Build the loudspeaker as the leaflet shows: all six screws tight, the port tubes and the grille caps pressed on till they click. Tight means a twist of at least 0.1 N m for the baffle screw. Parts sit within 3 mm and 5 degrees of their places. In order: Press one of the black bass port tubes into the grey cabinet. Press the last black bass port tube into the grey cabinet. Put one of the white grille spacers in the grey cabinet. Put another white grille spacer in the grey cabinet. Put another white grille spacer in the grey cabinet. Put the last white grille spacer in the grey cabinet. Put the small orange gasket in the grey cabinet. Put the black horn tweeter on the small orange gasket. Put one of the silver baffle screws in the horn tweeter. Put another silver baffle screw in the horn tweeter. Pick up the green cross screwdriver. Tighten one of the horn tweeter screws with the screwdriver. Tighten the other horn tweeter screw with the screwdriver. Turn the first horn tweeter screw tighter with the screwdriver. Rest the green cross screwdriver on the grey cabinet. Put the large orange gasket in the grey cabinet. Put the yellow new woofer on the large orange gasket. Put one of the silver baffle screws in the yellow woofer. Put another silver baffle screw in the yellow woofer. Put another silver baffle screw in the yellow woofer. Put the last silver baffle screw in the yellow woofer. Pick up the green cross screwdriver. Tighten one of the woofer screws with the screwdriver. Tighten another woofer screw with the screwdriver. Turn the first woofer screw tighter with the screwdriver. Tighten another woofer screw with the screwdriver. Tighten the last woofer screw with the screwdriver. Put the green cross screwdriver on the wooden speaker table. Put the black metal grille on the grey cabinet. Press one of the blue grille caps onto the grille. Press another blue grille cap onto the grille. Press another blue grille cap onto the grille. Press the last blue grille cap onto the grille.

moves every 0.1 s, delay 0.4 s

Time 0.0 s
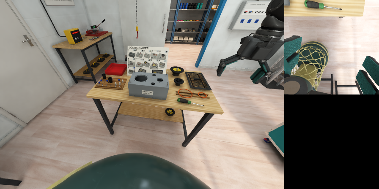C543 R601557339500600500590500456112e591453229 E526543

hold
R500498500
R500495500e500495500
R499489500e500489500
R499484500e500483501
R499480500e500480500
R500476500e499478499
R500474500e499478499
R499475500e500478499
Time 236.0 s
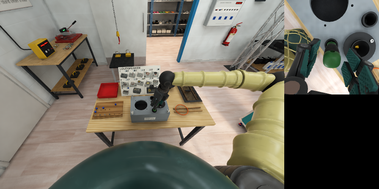C548 R528637354487599503573507567056e653570330 E495548

R534493518499486498500e518501478
R543504523499483498500e521510474
R544520523500483497500
R539533522500484497500
R536540520500485497500
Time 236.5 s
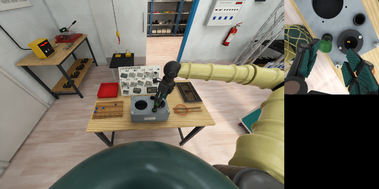C548 R535625357489599502567506574056e657565326 E495548

R536540519501485498500
R536541519501485498500e510516486
R536541519501486497500
R535542520502486497500
R535541520502485498500
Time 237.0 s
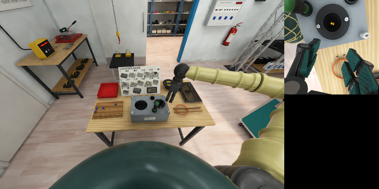C548 R555638368492600498544505590056e666571314 E495548

R535541519502485498500
R535541519502486498500e502513495
R532537518502487498500
R526532515502489498500
R519523511502492498500
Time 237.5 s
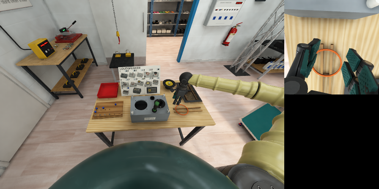C548 R576662380496600498515503599056e670577308 E495548

R513516508501494498500
R506507504
R501502501
hold
hold
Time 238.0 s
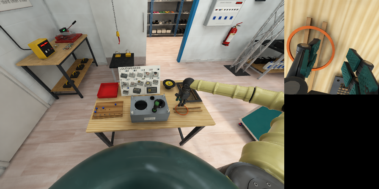C548 R590678388500600499495501600056e670582306 E495548

R503506500500500500470
R506513500
R506515500
R504512500
R502508500
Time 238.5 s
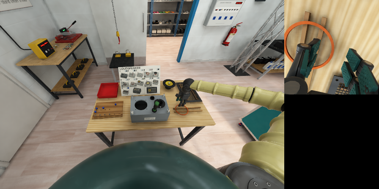C548 R591680389500600500493500600056e670582307 E495548

R500505500
hold
hold
R500500499
R499500500
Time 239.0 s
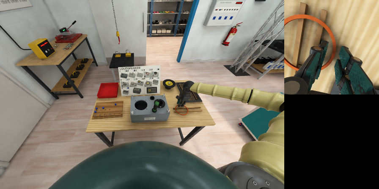C548 R594686389500600499493501600026e670583307 E495548

R499500500501500500474
hold
R500499499500500500500
hold
hold
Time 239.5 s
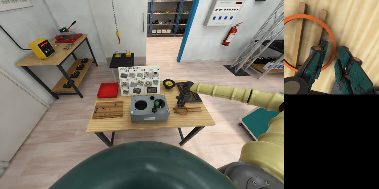C548 R594687389500600500493500600025e669584307 E495548

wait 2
R499499500
R499496500e501502498
R497490500e501501498
R493483499
R485475498
R477467498
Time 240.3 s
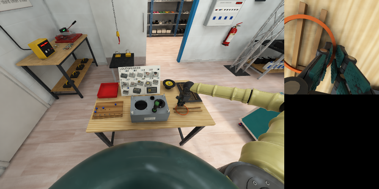C548 R594687389500600500493500600010e670583307 E495548

R471460498
R467455498e494491511
R465453498
R464453497
R461455497
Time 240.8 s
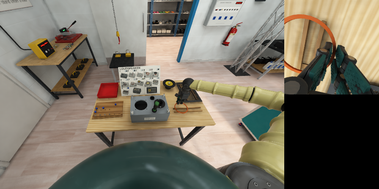C548 R588676388500600500493500600010e669581307 E495548

R458458497e485489523
R456460497
R456462497
R455462497
R455462497e476486527
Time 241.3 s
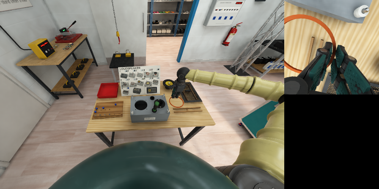C548 R570652387500600501493499600010e665574315 E495548

R452468496e472487529
R448477496e467488532
R444487496e463489534
R442497496e458495535
R443505496e458499533
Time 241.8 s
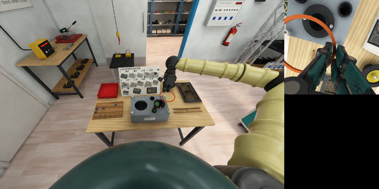C548 R547632385501600500493500600010e653567329 E495548

R448512496e461505529
R458528497e468511523
R469544498e473519518
R477547498e481524513
R481541498e485522510
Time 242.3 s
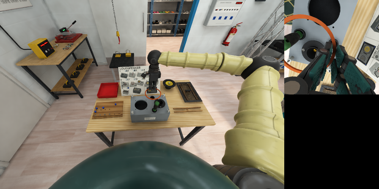C548 R518625383501600500493500600010e633562348 E495548

R486530498e488517507
R490521499
R495511499
hold
hold
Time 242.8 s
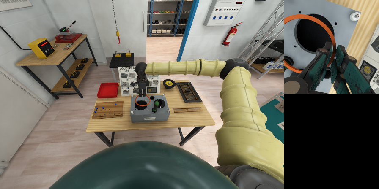C548 R501645381500600499493501600010e617571357 E495548

hold
R500507501
R501513501
R501515501
R501512501
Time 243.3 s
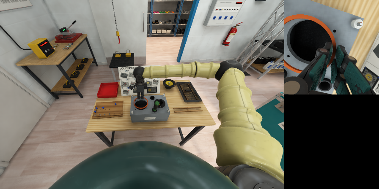C548 R498650381500600500493500600010e615573359 E495548

R500508500
R500505500
hold
hold
R500500500500500500519
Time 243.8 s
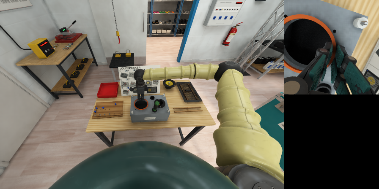C548 R499655382500600500493500600010e615575359 E495548

hold
hold
R499501500e500504500
R499500500e500504500
R499498500
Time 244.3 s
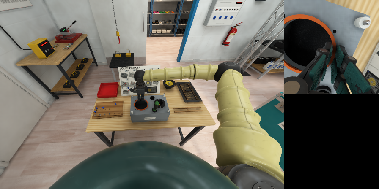C548 R499657382500600500493500600010e615576359 E495548

R500490501
R503481503
R513475512e512488494
R524474522
R532472531e521489488
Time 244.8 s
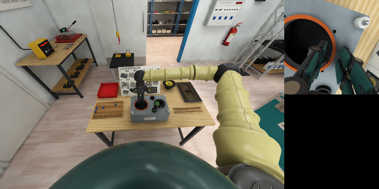C548 R499657382500600500493500600029e615577359 E495548

R536470534e521488487
R537468536e522486486
R537467536e519485487
R537468536e515486489
R538469535e513488490
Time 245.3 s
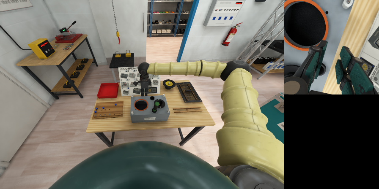C548 R508645390500600500493500600029e622571355 E495548

R538469535e511488491
R538469536e508490493
R539476538e507494494
R540485540e505498496
R542494541e503501498
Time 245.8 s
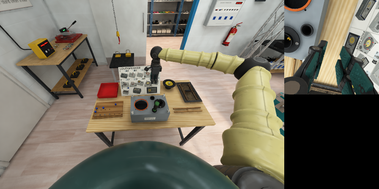C548 R528628410500600500493500600029e632564349 E495548

R542503540
R535522534
R527541527e499517502
R522552522e498525504
R521555520e498525503
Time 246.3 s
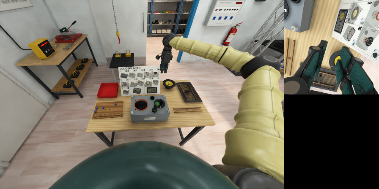C548 R550617431500600499493500600029e635562346 E495548

R520555520e494523506
R520555519e493523506
R517548518e492522506
R514542516e492519505
R511532511e493515505
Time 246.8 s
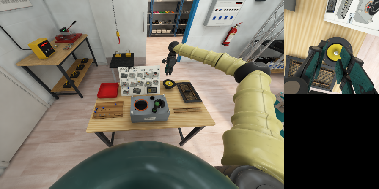C548 R565637446500600499493501600029e634570347 E495548

R507522507e496511502
R503511503
R500503501
hold
hold
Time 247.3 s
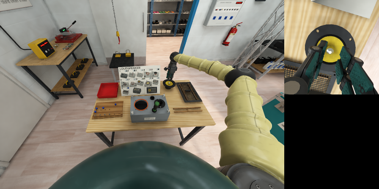C548 R574659455500600499493501600029e629580350 E495548

R501505498
R502511497
R504516497
R505517497
R504514498
